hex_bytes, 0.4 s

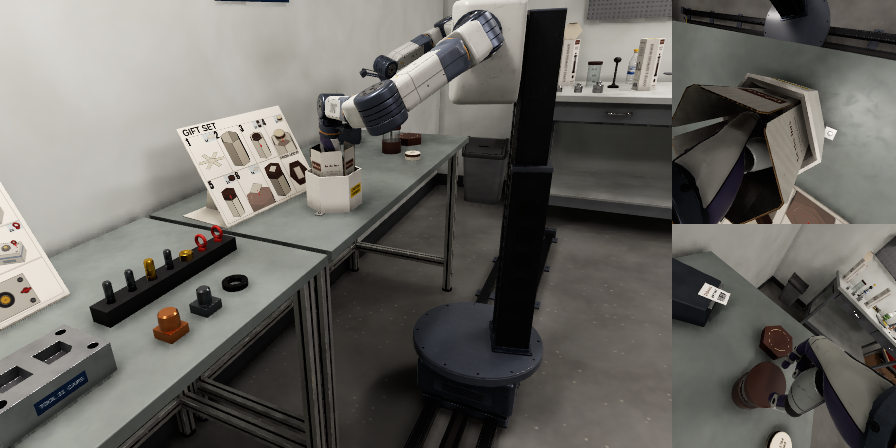R 215 348 1978, -1 100 0, 48 0 88, 27, tips 15 18 125, 15 76 125, 6 44 74, -10 40 66, -21 39 59. L -74 423 1355, -64 75 -17, -62 -63 -46, 0, tips 33 -78 94, 29 -111 121, 5 -40 64, -10 -38 59, -22 -37 55. Base. Camera 1327, -2 39 92, 100 5 0

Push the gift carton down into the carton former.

800800800800800800B8B8008008008008008008008008008008008008008008008447418DF800800800FFF8008008007FE8087EF800800800800800800800800800800800800
